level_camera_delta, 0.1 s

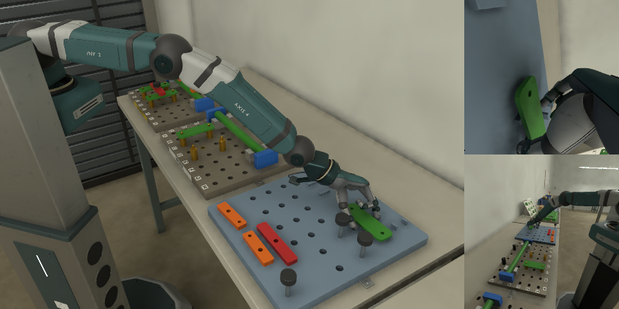R 285 637 669, 31 75 -59, 89 0 46, 38, tips 15 10 124, 15 83 125, 6 43 74. Base. Camera 1529, -3 54 84, 100 6 0

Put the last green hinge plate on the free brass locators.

R500503500500500500501t500500500i500501500m500500500 B500500500
